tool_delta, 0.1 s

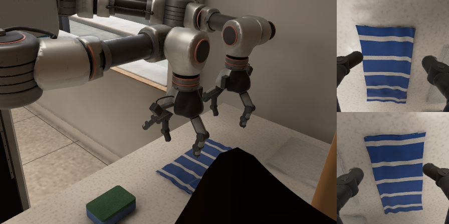R 53 418 637, 1 100 -1, -73 2 69, 73, tips 0 -46 145, 23 103 129, 0 45 147, -23 103 129. L 194 421 789, 1 100 -2, 73 -2 -69, 73, tips 0 46 145, 23 -103 129, 0 -45 147, -23 -102 129. Base. Camera 535, 2 47 88, 100 -5 0

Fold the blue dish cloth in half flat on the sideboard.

R501503474500500500501t500500500i500500500m500500500r500501499 L500496475500500500501t500500500i500500500m500500500r500500500 B500500500
